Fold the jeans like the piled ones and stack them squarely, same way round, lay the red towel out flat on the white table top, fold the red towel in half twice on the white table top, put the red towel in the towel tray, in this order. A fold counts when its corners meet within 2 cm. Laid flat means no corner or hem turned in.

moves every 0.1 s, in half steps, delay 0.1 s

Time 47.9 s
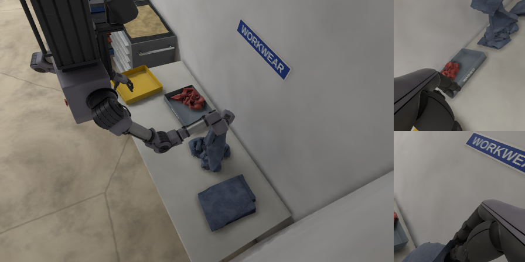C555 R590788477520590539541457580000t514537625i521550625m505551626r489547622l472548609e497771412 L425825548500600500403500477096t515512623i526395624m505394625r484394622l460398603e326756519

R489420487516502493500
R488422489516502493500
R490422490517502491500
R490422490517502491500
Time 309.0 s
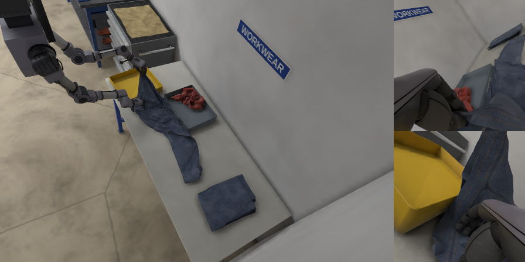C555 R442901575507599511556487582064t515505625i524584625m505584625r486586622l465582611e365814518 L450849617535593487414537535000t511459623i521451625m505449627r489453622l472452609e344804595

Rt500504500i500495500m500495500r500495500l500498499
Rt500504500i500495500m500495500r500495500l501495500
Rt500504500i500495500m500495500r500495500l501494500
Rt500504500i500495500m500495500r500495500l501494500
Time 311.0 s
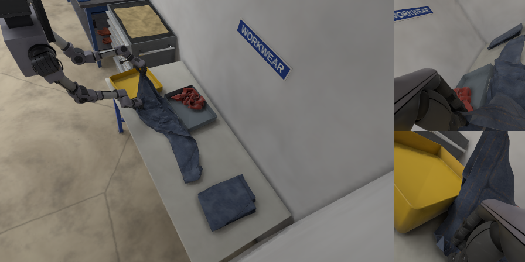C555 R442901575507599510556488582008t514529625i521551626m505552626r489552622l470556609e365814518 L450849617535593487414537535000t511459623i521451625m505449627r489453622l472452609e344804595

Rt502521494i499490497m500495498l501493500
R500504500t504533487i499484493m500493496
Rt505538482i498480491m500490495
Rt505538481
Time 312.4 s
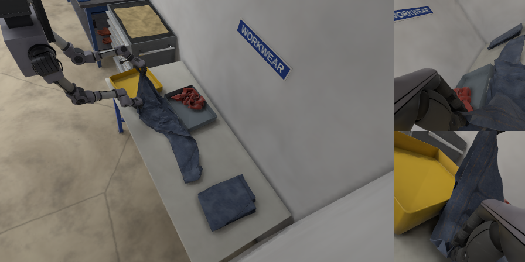C555 R442895573507599511556487582000t513536624i521549625m505551628r489547622l472548609e362815516 L450849617535593487414537535000t511459623i521451625m505449627r489453622l472452609e344804595

R507458480501498498500
R507460480t507537482
R507460480504496498500
R508460478504496498500
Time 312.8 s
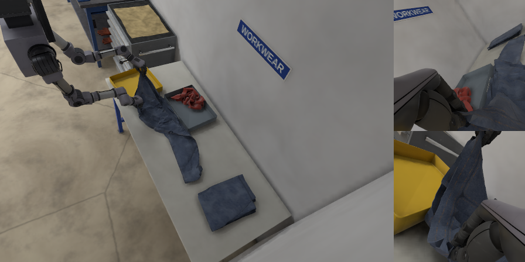C555 R444886569508599511555486582000t512536624i521549625m505552628r489547622l472548609e358817512 L450849617535593487414537535000t511459623i521451625m505449627r489453622l472452609e344804595

R510460477504496498500
R510460477503496497500
R507464480501496498500
R503476487503496500500
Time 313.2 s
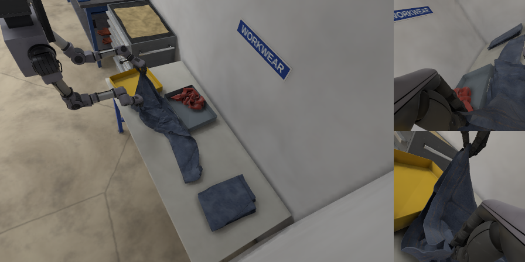C555 R445878564509599514552483584000t512538624i521549625m505550627r489547622l472548609e357818507 L450849617535593487414537535000t511459623i521451625m505449627r489453622l472452609e344804595

R503490497
R501500498500500500500
hold
hold
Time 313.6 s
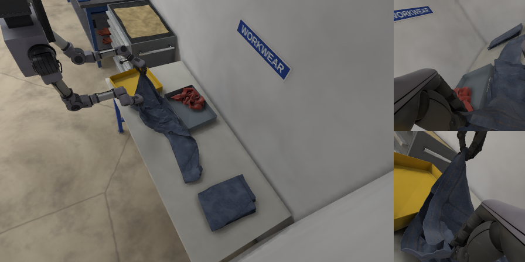C555 R446876563509598515551483584000t512538624i521549625m505550627r489547622l472548609e357818505 L450849617535593487414537535000t511459623i521451625m505449627r489453622l472452609e344804595

hold
hold
hold
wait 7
R510474504506504502500 L495486509500496500500
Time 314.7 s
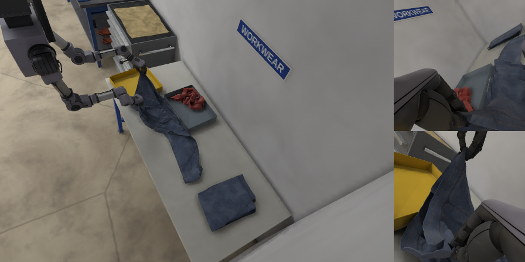C555 R446876563509598515551483584000t512538624i521549625m505550627r489547622l472548609e357818505 L450849617535593487414537535000t511459623i521451625m505449627r489453622l472452609e344804595

R519448506513508503500 L488470516500492500500
R526434507517510504500 L484462521500490500500
R522436506517512504500 L484464521500490500500
R522436506517512504500 L487464521500490500500
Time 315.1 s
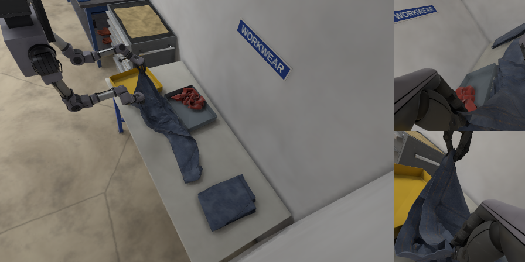C555 R450866564508597523557477579000t512538624i521549625m505550627r489547622l472548609e359818503 L448843620535593489412537530000t511459623i521451625m505449627r489453622l472452609e341806594

R520438507517510504500 L487464521500490500500
R524438505517510504500 L487464521500490500500
R523438507517510504500 L487462521500490500500
R523436507517510504500 L486462522502490501500
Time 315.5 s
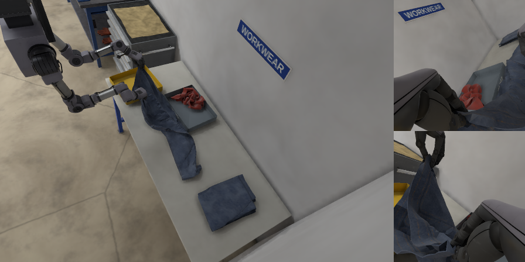C555 R453854565507594533563470572000t512538624i521549625m505550627r489547622l472548609e361818502 L445837623536593491411537524000t511459623i521451625m505449627r489453622l472452609e340807593

R522436506515510505500 L486464519500490500500
R522436506515510505500 L486462519500488500500
R519436509516510503500 L484458521501488498500
R518436510516510503500 L486452522501488498500
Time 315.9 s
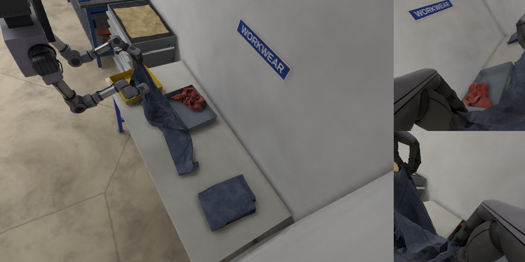C555 R458841567507590543569465563000t512538624i521549625m505550627r489547622l472548609e364818501 L442829628537593493409537517000t511459623i521451625m505449627r489453622l472452609e338807593

R518438510513510503500 L487450524500490497500
R516438512513508503500 L487448524501490496500
R515436513513508503500 L486446525501488496500
R516436512513508503500 L486448522500488497500
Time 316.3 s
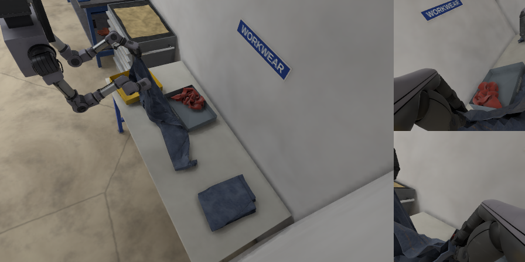C555 R462827569508585551574460555000t512538624i521549625m505550627r489547622l472548609e367817502 L440819633539592497409539510000t511459623i521451625m505449627r489453622l472452609e338808593

R516434512513508503500 L487448521500488497500
R516434512513508503500 L489446522501488496500
R515434510513508503500 L487446521501488496500
R516436512513508503500 L487446524501488496500
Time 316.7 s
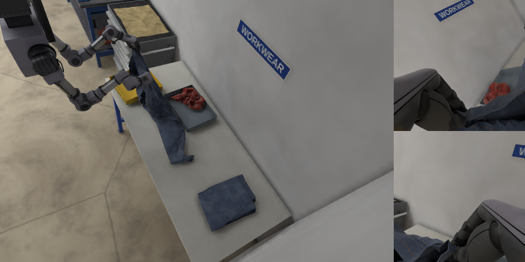C555 R465813571509580559578457546000t511538624i521549625m505550627r489547622l472548609e371815505 L437808637542591500409542502000t511459623i521451625m505449627r489453622l472452609e338807594

R516436512513508503500 L487448524500488497500
R516436512511508502500 L487448524500488497500
R516434512511508502500 L487446524501488496500
R516436512513510503500 L487446524501488496500
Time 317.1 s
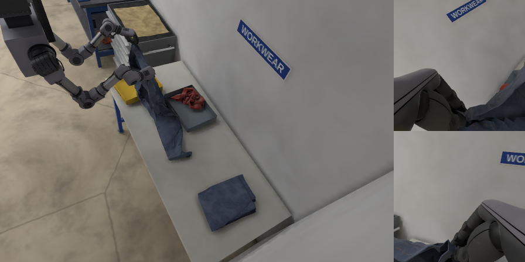C555 R468800574511575565581455538000t511538624i521548625m505550627r489547622l472548609e376813509 L434798642544590504410544494000t511459623i521451625m505449627r489453622l472452609e340806595

R515438510513508503500 L487450524501488496500
R509460508509506502500 L491468513
hold
R500498500500500500500
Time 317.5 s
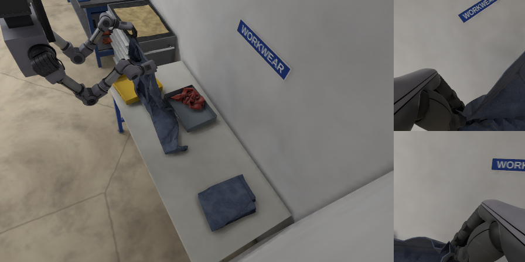C555 R471788576513570570584455530000t511538624i520548625m505550627r489547622l472548609e380811513 L432788646546588507412547488000t511459623i521451625m505449627r489453622l472452609e342805598

hold
R501498498
L500498503
R501492498e500494497 L499492502e500494503
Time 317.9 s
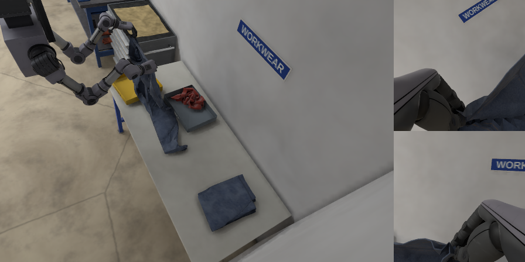C555 R471788576513570570584455530000t511538624i520548625m505550627r489547622l472548609e380811513 L432788646546588507412547488000t511459623i521451625m505449627r489453622l472452609e342805598

R500480500e500480500 L499478502e500480500
R500464500e500464500 L500464500e500464500
R500454500e500456500 L502452501e502456501
R501442498e506452502 L502442501e506450502
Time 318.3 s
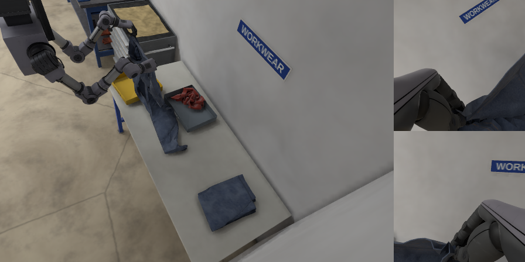C555 R471784576513570570584455530000t511538624i520548625m505550627r489547622l472548609e380807513 L432784646546588507412547488000t511459623i521451625m505449627r489453622l472452609e342801598

R501444498e506454502 L500444503e506452502
R501452498e503456500 L499450502e502456501
R500458500e500458500 L499456502e500458500
R500458500e500458500 L500456500e500458500
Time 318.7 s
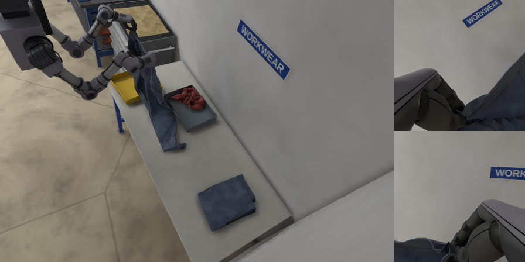C555 R471773576513570570584455530000t511538624i520548625m505550627r489547622l472548609e381797514 L432773646546588507412547488000t511459623i521451625m505449627r489453622l472452609e343791598

R500458500e500458500 L500458500e500458500
R500460500e498458499 L500458500e500458500
R500458500e500458500 L500456500e500458500
R502458501e500458500 L500458500e500458500
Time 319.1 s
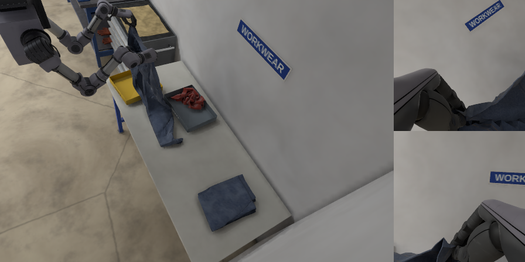C555 R471764576513570570584455530000t511538623i520548625m505550627r489547622l472548609e381788514 L432765646546588507412547488000t511459623i521451625m505449627r489453622l472452609e343782598

R500460500e498458499 L500460500e497460500
R500472500e495464496 L500472500e493466499
L499488502
hold
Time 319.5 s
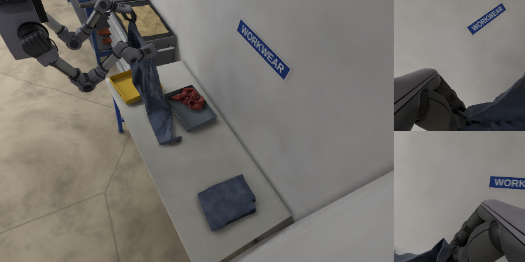C555 R471757576513570570584455530000t511538623i520548625m505550627r489547622l472548609e380780513 L432757646546588507412547488000t511459623i521451625m505449627r489453622l472452609e342774598

hold
hold
hold
hold
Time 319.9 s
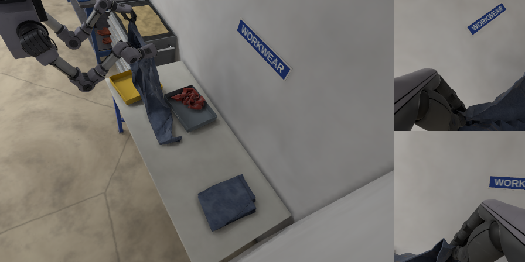C555 R471757576513570570584455530000t511538623i520548625m505550627r489547622l472548609e380780513 L432757646546588507412547488000t511459623i521451625m505449627r489453622l472452609e342774598

B500496500
B500488500
B500478500
B500469500
B500460500
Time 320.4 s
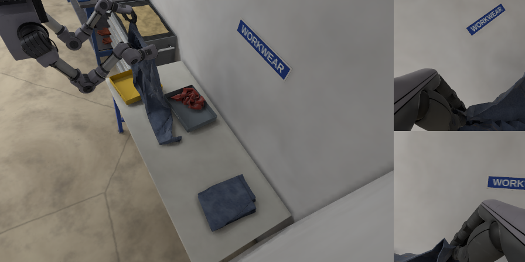C555 R473757572513570570584455530000t511538623i520548625m505550627r489547622l472548609e382780509 L434757642546588507412547488000t511459623i521451625m505449627r489453622l472452609e344774594

B500453500
B500446500
B500440500
B500434500
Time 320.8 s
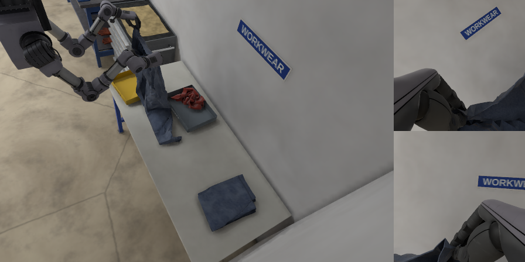C555 R483757556513570570584455530000t511538623i520548625m505550627r489547622l472548609e391780493 L443757626546588507412547488000t511459623i521451625m505449627r489453622l472452609e353774577

B500431500
B500430500
B500429500
B500429500
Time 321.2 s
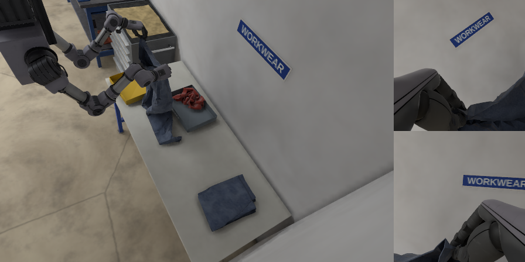C555 R496757530513570570584455530000t511538623i520548625m505550627r489547622l472548609e405780468 L457757600546588508412547488000t511459623i521451625m505449627r489453622l472452609e367774552

B500429500
B500432500
B500436500
B500442500
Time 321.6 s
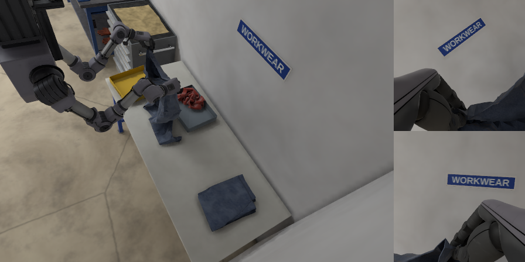C555 R511757505513570570584455530000t511538623i520548625m505550627r489547622l472548609e419780442 L471757575546588508412547488000t511459623i521451625m505449627r489453622l472452609e381774526

B500449500
B500457500
B500464500
B500474499
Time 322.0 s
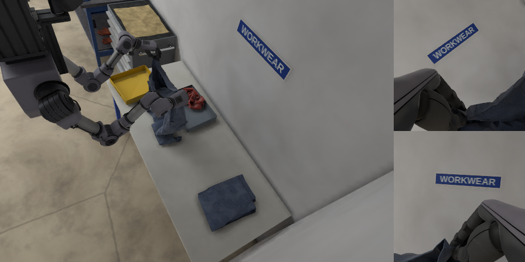C555 R521757485513570570584455530000t511538623i520548625m505550627r489547622l472548609e430780422 L482757555546588508412547488000t511459623i521451625m505449627r489453622l472452609e392774507

B500483500
hold
hold
hold
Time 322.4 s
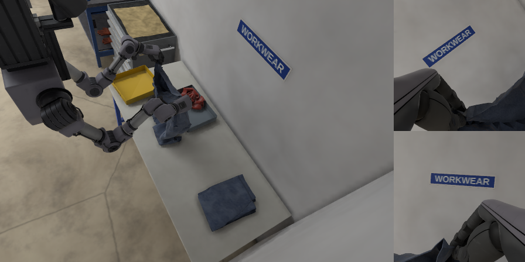C555 R525757478513570570584455530000t511539623i520548625m505550627r489547622l472548609e434780415 L486757548546588508412547488000t511459623i521451625m505449627r489453622l472452609e396774500

hold
hold
hold
R500496500 L500494500
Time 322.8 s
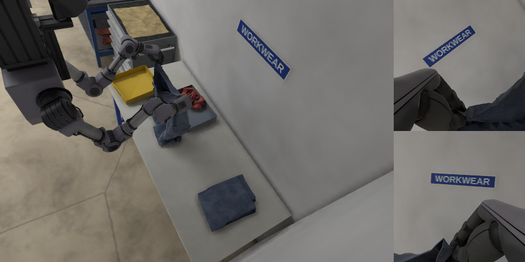C555 R525757479513570570584455530000t511539623i520548625m505550627r489547622l472548609e434779416 L486757549546588508412547488000t511459623i521451625m505449627r489453622l472452609e395774500

R502474501501500498500 L500472500501500498500
R502448501 L502446501501498496500
R504434501501500496500 L503432503500498494500
R503432500 L500430503501498496500
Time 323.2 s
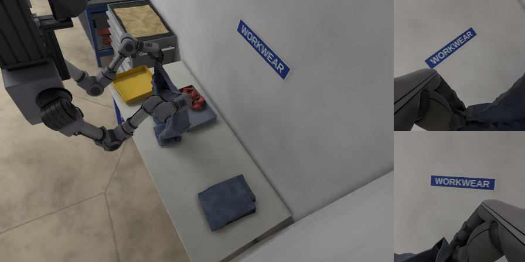C555 R525752479513569571584454529000t511539623i520548625m505550627r489547622l472548609e435778417 L486752549547588508413548488000t511459623i521451625m505449627r489453622l472452609e398772501

R503434500500500497500 L500428503501498496500
R503434500500500497500 L500430503502498494500
R502436501501500496500 L502432504
R500434500501500496500 L500428503501500496500
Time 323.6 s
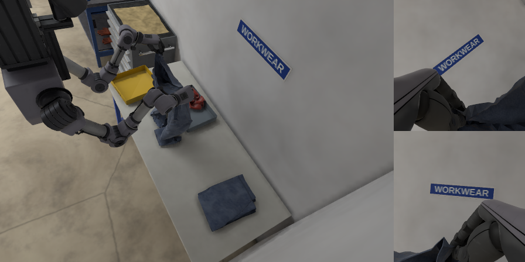C555 R526738479515569571583452529000t511539623i520548625m505550627r489547622l472548609e442774421 L486737549550586509415551487000t511459623i521451625m505449627r489453622l472452609e404767503

R503434500501500496500 L502426504500498494500
R503434500 L502430504501498493500
R503434500500500497500 L503430503
R502434501501500496500 L500430503501500496500
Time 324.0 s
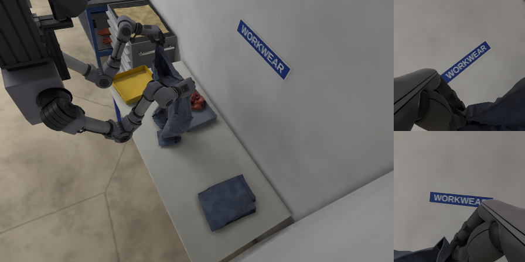C555 R526725479517568571581449529000t511539623i520548625m505550627r489547622l472548609e448768425 L487723550553584510417554486000t511459623i521451625m505449627r489453622l472452609e410760507

R503436503 L500430503502498494500
R503436503501500498500 L500432503502498494500
R504432501501500496500 L503430503500498494500
R503434500 L502432504500498494500
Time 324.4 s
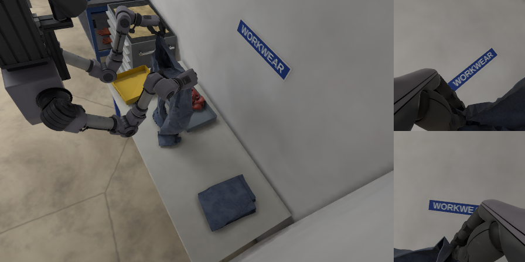C555 R526711480518567572580448529000t511539623i520548625m505550627r489547622l472548609e455761429 L487708550556582512419557486000t511459623i521451625m505449627r489453622l472452609e416752511

R502434501501500496500 L500430503502498494500
R502436501 L500430503502498494500
R502436501500500497500 L500430503
R503434500501500496500 L500430503501500496500
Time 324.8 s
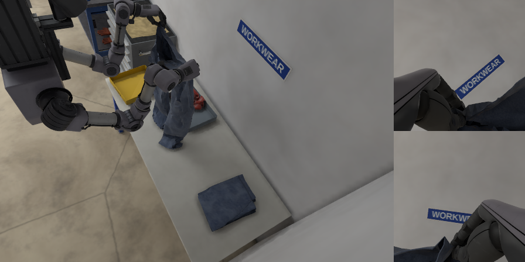C555 R527698480520566572579445528000t511539623i520548625m505550627r489547622l472548609e461752433 L487694551559580513422560486000t511459623i521451625m505449627r489453622l472452609e421742514

R503434500 L500430503501498493500
R502434501501500496500 L500430503501498493500
R502434501 L502430501502498494500
R502432501501500496500 L500428503501498496500
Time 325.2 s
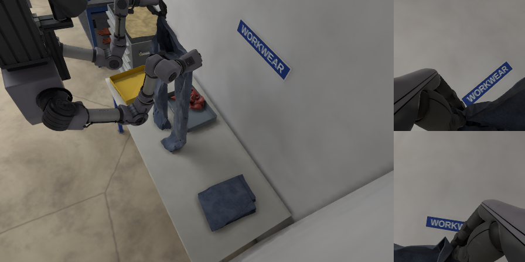C555 R527684480521565573577443528000t511539623i520548625m505550627r489547622l472548609e466742435 L488680551562577514424563485000t511459623i521451625m505449627r489453622l472452609e425732518

R503434500 L500430500501498496500
R502436501503500497500 L499432502502498494500
R502432501 L502430501501498493500
R502434501501502496500 L500430503501498493500
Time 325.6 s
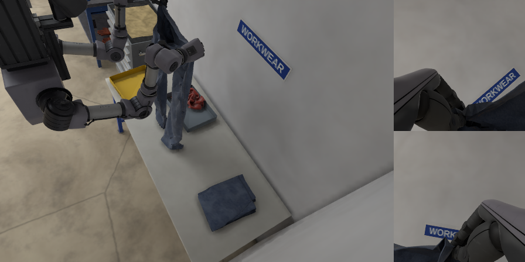C555 R528671480523564573576441528000t511539623i520548625m505550627r489547622l472548609e471731437 L488665552564575515426566485000t511459623i521451625m505449627r489453622l472452609e427721520

R502434501 L500428503
R502438501501500496500 L500430503502500494500
R502436501 L500428503502498494500
R500438500501500496500 L499432502501498493500
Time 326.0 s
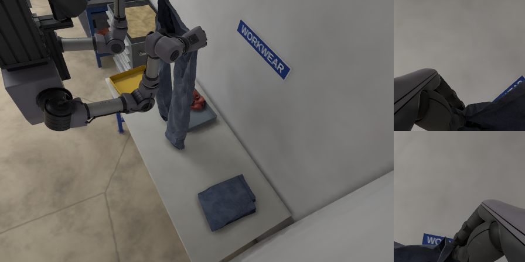C555 R528657481524563574575440527000t511539623i520548625m505550627r489547622l472548609e473720439 L488651552567573516429569485000t511459623i521451625m505449627r489453622l472452609e428710523

R500458500 L499454502
R501486498
R501498498
hold
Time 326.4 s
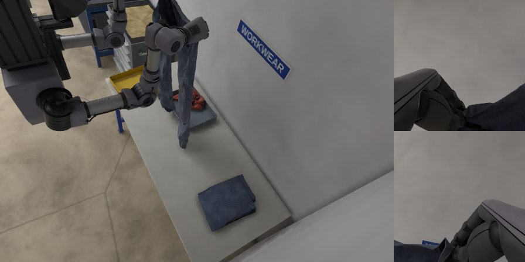C555 R528649481525563574574438527000t511539623i520548625m505550627r489547622l472548609e475712439 L488642553569571517431571484000t511459623i521451625m505449627r489453622l472452609e428702524

hold
B500494500
B500483500
B500469500
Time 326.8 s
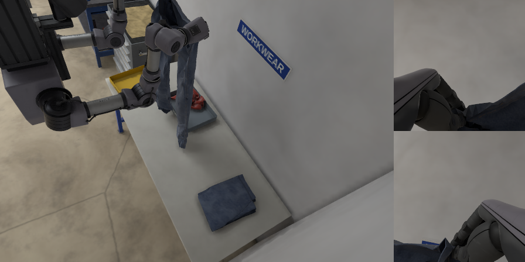C555 R528649481525562574574438527000t511539623i520548625m505550627r489547622l472548609e475713439 L488642552569571517431571484000t511459623i521451625m505449627r489453622l472452609e429702523

B500457500
B500447500
B500439500
B500435500
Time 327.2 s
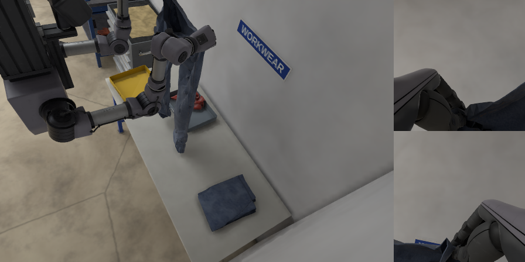C555 R536649466525562574574438527000t511539623i520548625m505550627r489547622l472548609e483713425 L496642538569571517431571484000t511459623i521451625m505449627r489453622l472452609e436702509

B500435501
B500437501
B500443500
B500451500
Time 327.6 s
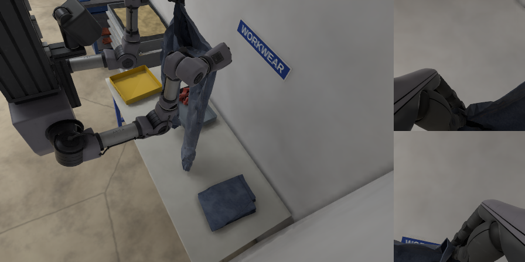C555 R549649443525562574574438527000t511539623i520548625m505550627r489547622l472548609e496713401 L509642514569571517431571484000t511459623i521451625m505449627r489453622l472452609e449702485

B500462500
B500474500
B500488500
hold
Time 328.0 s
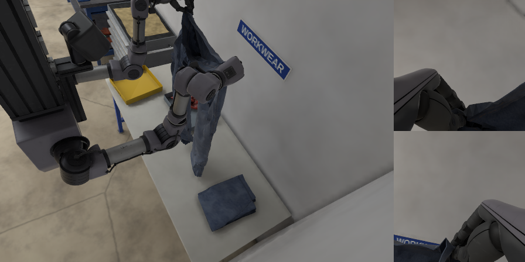C555 R558649427525562574574438527000t511539623i520548625m505550627r489547622l472548609e504713386 L518642499569571517431571484000t511459623i521451625m505449627r489453622l472452609e458702470

hold
hold
hold
hold
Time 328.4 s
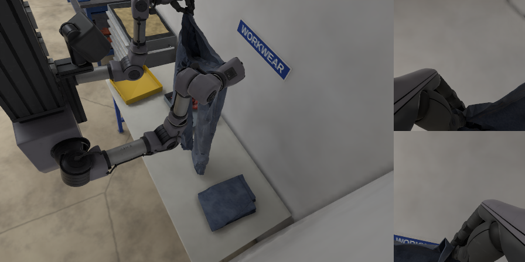C555 R558649427525562574574438527000t511539623i520548625m505550627r489547622l472548609e504713386 L518642499569571517431571484000t511459623i521451625m505449627r489453622l472452609e458702470

R500500500 L500498500 E498498
E488480
E472453
E459428
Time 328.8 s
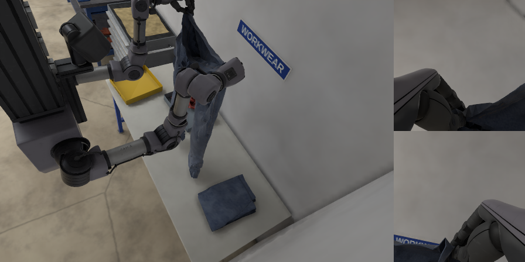C555 R558649427525562574574438527000t511539623i520548625m505550627r489547622l472548609e504713386 L518642499569571517431571484000t511459623i521451625m505449627r489453622l472452609e458702470

E457424
E467443
hold
hold
